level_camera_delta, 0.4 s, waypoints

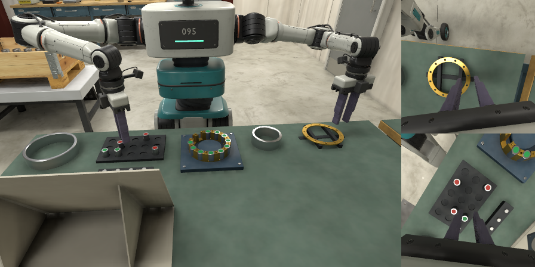R -261 464 702, 0 100 0, 50 0 -87, 29. L 505 477 812, 0 100 0, 95 0 30, 34. Base. Camera 1405, -1 55 84, 100 2 0

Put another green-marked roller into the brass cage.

R471519491500494500500 L500500500500500500500
